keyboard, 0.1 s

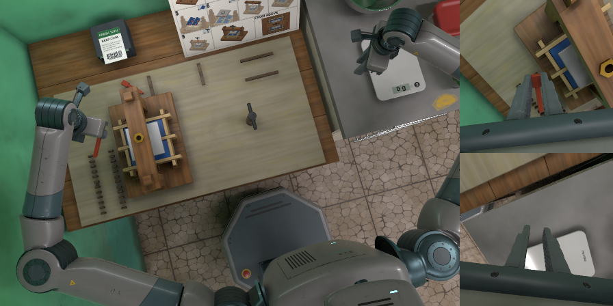R 404 1033 371, 0 100 0, 26 0 97, 24. L -387 1022 161, 0 100 0, 98 0 -21, 17. Base. Camera 1199, 0 100 10, 100 0 0

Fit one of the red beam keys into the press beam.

L> d17 r11 w13 e6 x17
